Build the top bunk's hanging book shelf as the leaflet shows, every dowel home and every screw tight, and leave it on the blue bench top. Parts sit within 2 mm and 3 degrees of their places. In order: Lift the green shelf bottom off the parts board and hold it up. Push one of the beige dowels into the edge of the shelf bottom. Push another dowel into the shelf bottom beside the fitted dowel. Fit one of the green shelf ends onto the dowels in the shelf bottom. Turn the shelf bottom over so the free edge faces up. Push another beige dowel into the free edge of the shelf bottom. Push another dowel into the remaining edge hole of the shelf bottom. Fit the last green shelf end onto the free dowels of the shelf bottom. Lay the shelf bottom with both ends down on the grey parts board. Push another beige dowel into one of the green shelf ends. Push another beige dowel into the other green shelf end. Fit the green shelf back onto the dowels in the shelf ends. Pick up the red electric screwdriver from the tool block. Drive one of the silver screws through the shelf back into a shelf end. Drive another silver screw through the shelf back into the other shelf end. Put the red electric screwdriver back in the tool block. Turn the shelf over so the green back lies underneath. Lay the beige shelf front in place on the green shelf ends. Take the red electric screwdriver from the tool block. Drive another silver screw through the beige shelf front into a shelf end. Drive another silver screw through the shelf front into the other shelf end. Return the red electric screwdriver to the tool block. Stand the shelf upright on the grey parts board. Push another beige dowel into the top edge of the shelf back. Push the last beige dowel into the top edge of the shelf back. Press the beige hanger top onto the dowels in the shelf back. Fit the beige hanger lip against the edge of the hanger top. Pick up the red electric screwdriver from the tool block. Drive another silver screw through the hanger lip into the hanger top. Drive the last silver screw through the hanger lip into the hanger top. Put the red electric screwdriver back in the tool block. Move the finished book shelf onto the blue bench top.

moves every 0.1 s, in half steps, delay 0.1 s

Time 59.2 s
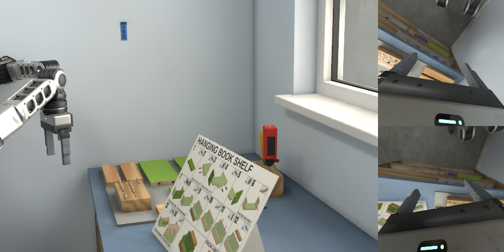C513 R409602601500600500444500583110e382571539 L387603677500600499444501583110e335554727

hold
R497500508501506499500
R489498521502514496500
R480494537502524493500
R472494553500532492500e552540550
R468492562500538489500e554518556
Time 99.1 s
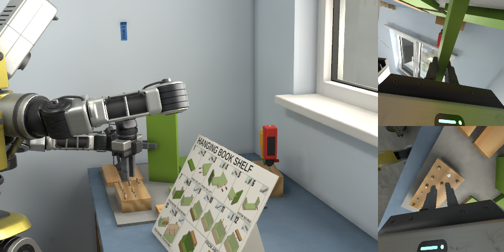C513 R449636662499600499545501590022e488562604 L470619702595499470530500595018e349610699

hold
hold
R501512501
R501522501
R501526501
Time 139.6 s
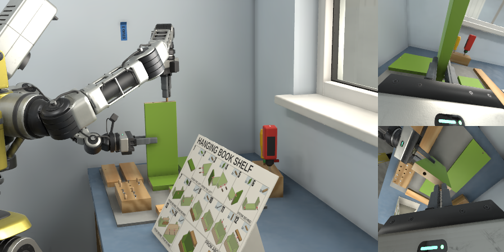C513 R479579706500600500544500590006e470542637 L469614704597501523523500403018e357575706

R500516500499500501515
R503510500499500501508
hold
hold
hold
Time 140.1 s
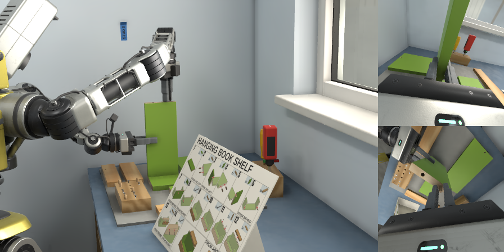C513 R480581706499600500544500590014e470543637 L469614704597500523523499403018e357575706

hold
R500498500
R500488500
R501476501
R500472503
R499474501
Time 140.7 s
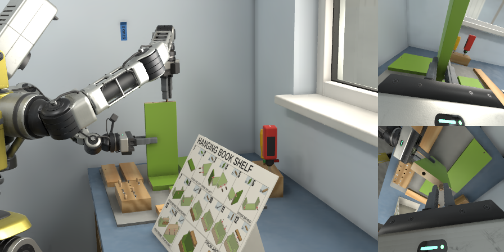C513 R480578706499600500544500590014e469542638 L469614704597500523523499403018e357575706

R500484500
hold
hold
R500502500499500499486
hold
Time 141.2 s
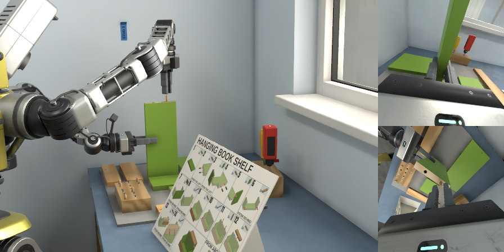C513 R480575706499600500544500590014e468541638 L469614704597500523523499403018e357575706

R500500500500500500500
hold
hold
R501502501
hold
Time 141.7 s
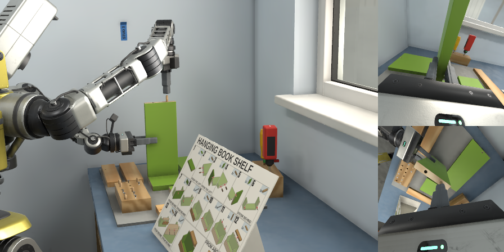C513 R480575706500600500544500590000e468541638 L469614704597500523523499403018e357575706

hold
R500502500
R500512500
R503524500
R503528500
R503536500
